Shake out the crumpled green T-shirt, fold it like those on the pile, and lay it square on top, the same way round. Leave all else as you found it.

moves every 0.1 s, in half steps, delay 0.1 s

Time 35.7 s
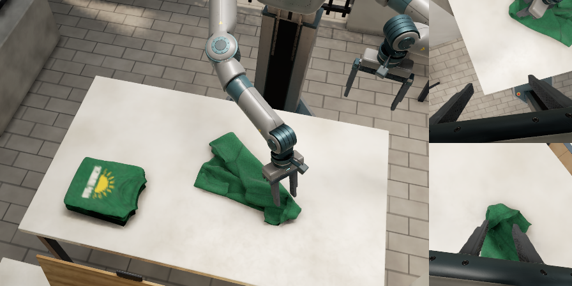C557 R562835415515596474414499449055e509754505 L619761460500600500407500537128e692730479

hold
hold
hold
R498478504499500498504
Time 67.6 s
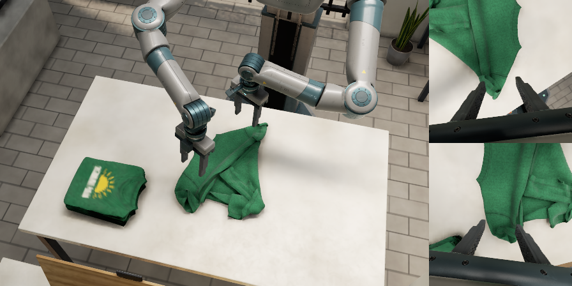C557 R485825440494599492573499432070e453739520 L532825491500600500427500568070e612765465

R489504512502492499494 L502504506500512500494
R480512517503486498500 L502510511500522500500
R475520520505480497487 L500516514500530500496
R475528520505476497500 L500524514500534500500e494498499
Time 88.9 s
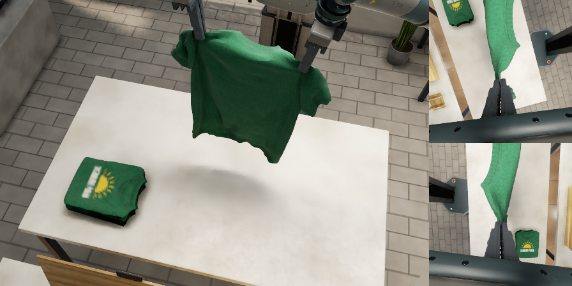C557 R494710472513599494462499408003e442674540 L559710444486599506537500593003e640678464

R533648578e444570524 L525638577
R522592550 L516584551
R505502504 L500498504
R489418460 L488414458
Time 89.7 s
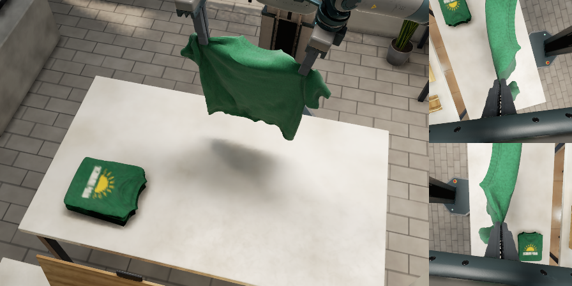C557 R495710471514599495462501408003e440676541 L558708443486599508537498593003e644676465

R503502508e503486508 L505504508e505494504
R517580546e461524525 L519588549e554538492
R526636571e437554531 L531644575e584568487
R533662583e433570528 L536670591e589580487
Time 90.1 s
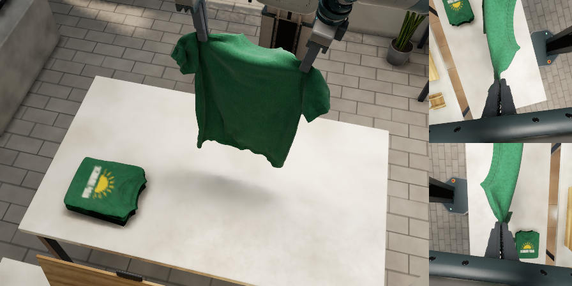C557 R496711472512599493462499408003e443671542 L559710444486599505537500593003e642671467

R529634572 L530640578e567568491
R518582548 L519586552
R497492507 L502498506
R476404466 L484412463
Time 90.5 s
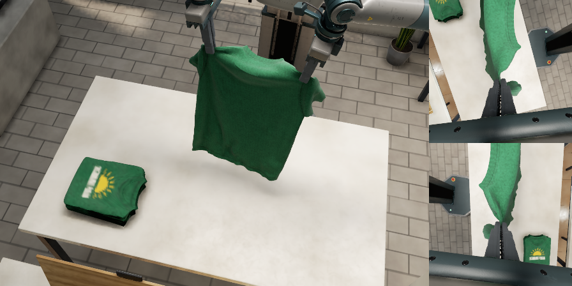C557 R500731482513599494462499408003e434680546 L564731455486599506537500593003e655682466

R459338436e556436476 L472348430e421434505
R454318427e575424469 L468328423e402422510
R467362448e562440475 L477372446e422440511
R485434481e532472487 L491440478
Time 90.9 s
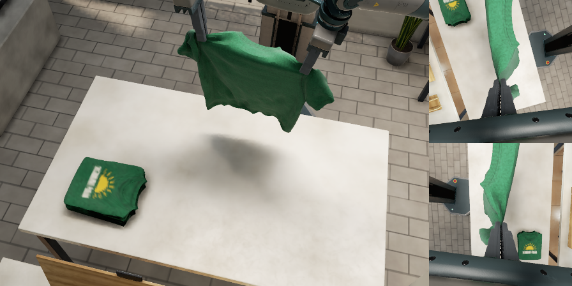C557 R494707472514599495462500408003e440672544 L559709444486599508537498593003e646674467

R507540522e481518507 L507540522
R521624555e443556522 L517624558
R530678578e426582528 L523680582
R527656573e440574521 L520660577
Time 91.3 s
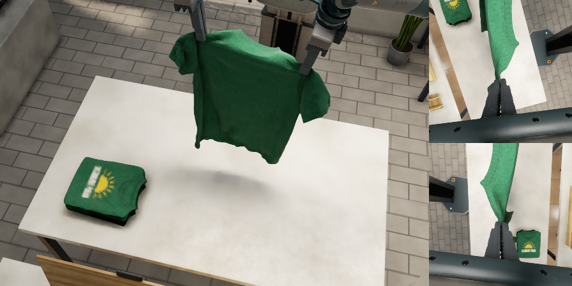C557 R495714475512599493462498408003e440671544 L560716447486599505537500593003e646674467

R518598548 L513600551
R504534510 L503532512
R490492473 L491486475
R485480462 L486474464
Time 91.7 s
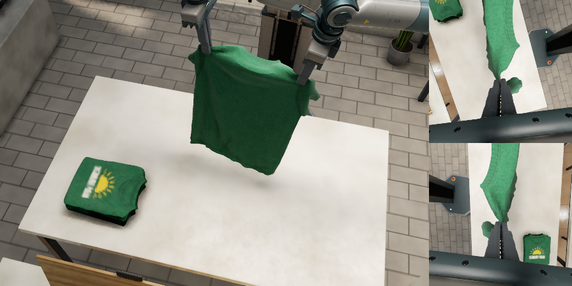C557 R497730481513599494462499408003e433680547 L562732454486599506537500593003e654683465

R489484471 L489480471
hold
L500494500
hold
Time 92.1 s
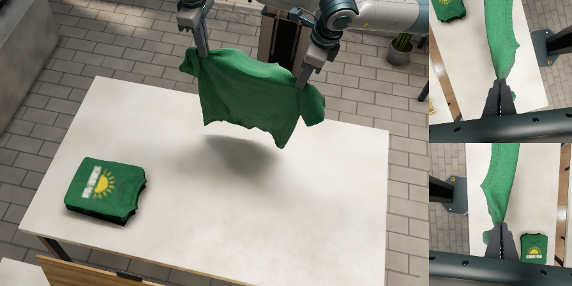C557 R495728476513599494462500408003e435680545 L560729449486599507537499593003e651682464

hold
hold
hold
hold
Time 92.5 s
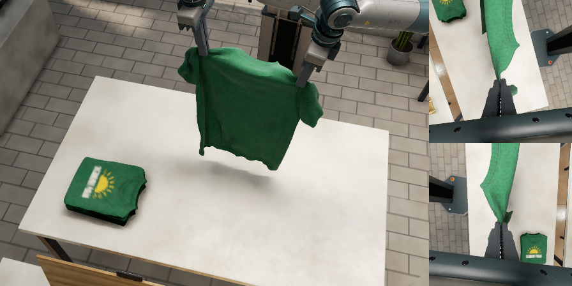C557 R496728476513599494462499408003e434680545 L561729450486599506537499593003e651682464

hold
hold
hold
hold
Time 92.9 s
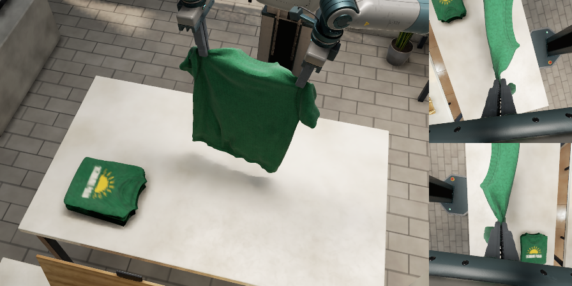C557 R496728476513599494462499408003e434680545 L560729449486599506537499593003e651682464

hold
hold
hold
hold
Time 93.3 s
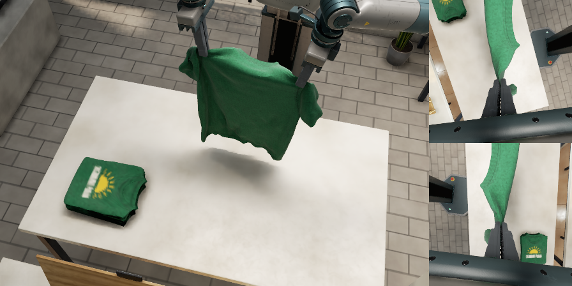C557 R496728476513599494462499408003e435680545 L560729449486599506537499593003e651682464

hold
hold
hold
hold
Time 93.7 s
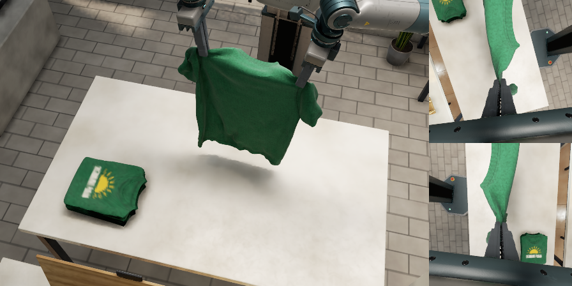C557 R496728476513599494462499408003e435680545 L560729449486599506537499593003e651682464

hold
hold
hold
hold
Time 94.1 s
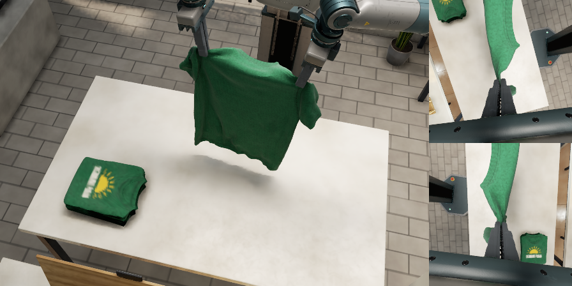C557 R496728476513599494462499408003e435680545 L560729449486599506537499593003e651682464

hold
hold
hold
hold
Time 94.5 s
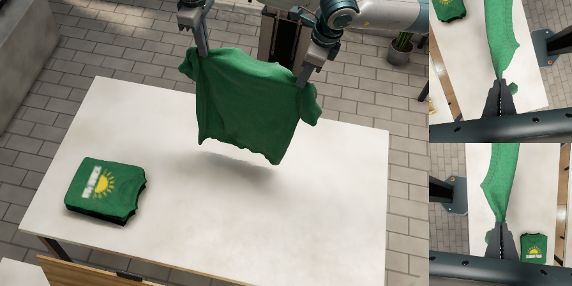C557 R496728476513599494462499408003e435680545 L560729449486599506537499593003e651682464

hold
hold
hold
hold
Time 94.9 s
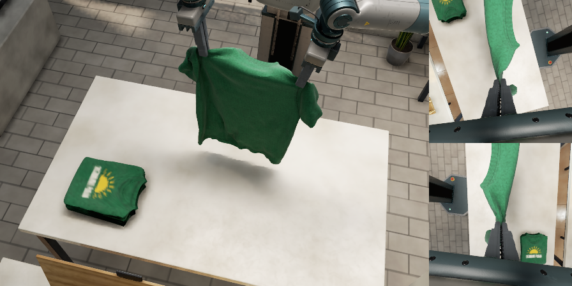C557 R496728476513599494462499408003e435680545 L560729449486599506537499593003e651682464

hold
hold
hold
hold
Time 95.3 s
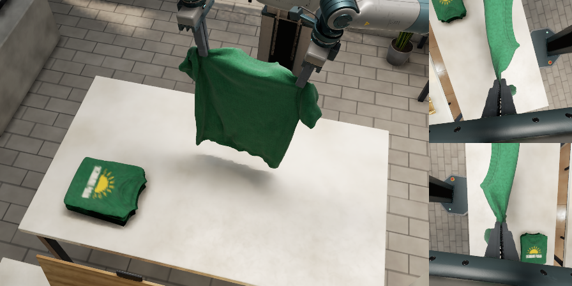C557 R496728476513599494462499408003e435680545 L560729449486599506537499593003e651682464

hold
hold
hold
hold
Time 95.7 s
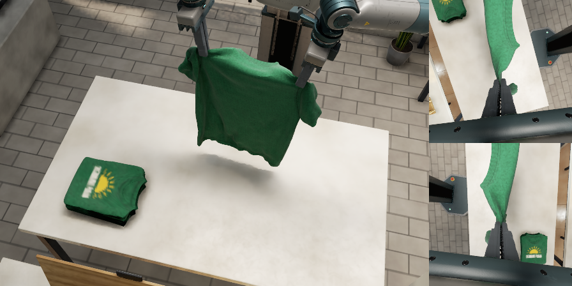C557 R496728476513599494462499408003e435680545 L560729449486599506537499593003e651682464

hold
hold
hold
hold
hold
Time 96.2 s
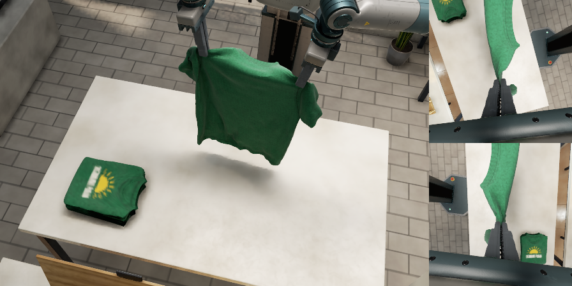C557 R496728476513599494462499408003e435680545 L560729449486599506537499593003e651682464

hold
hold
hold
hold
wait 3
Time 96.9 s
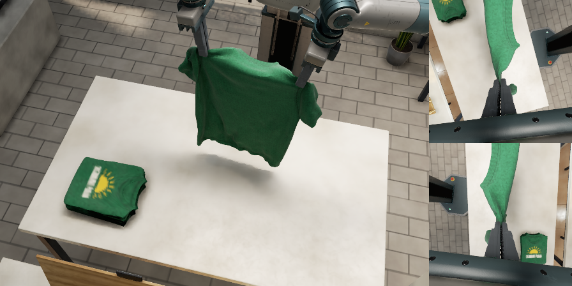C557 R496728476513599494462499408003e435680545 L560729449486599506537499593003e651682464

hold
R492496484497500502500 L492496484496500500500
R484496463493502504500 L484496460492500503500
R472496430487502506500e519500478 L473496427486498504500e466500491
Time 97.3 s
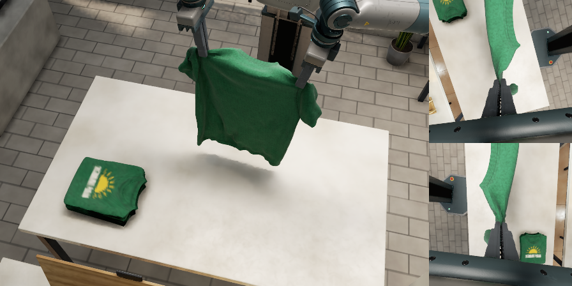C557 R495728475512599493462498408003e435680545 L560729448486599505537500593003e650682464

R465498404482504509500e527500471 L463498400480498506500e458500489
R459496386477504512500e530502465 L455496384475496506500e448498488
R455494380475504513500e533504463 L454494378474496507500e445502488
R449492378475504513500e535506461 L454492375474496507500e442504487
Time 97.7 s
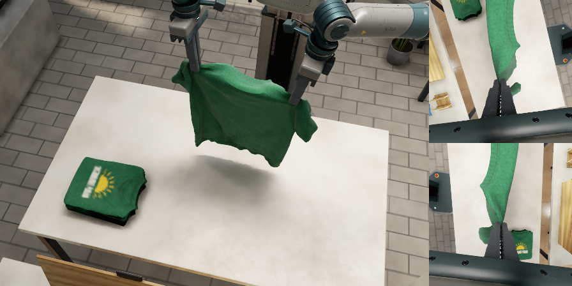C557 R489727459508598484461488409003e438680541 L553729432483598496536510593003e644682463

R447492379475504513500e536508460 L457492376472496508500e440506488
R448492377474504512500e540510458 L457492376471496506500e438510487
R451496377474504512500 L459496375473496505500e434512489
R450502380477502512500 L458502377475498506500e429518488
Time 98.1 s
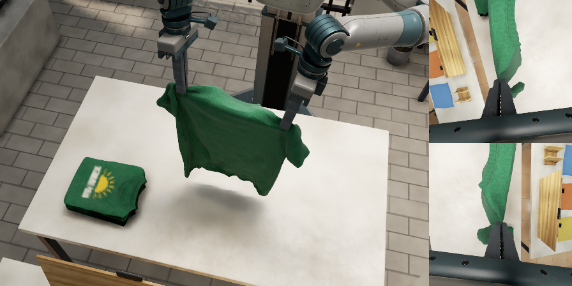C557 R480727438501596472460475412003e444681534 L545728411479596482533524591003e635682461

R450508383477502512500 L457510380477498505500e424524489
R452516386479502511500 L454522382477498505500e420530489
R457526390479502511500 L455530387475496506500
R463544408477502512500 L460546407474496507500
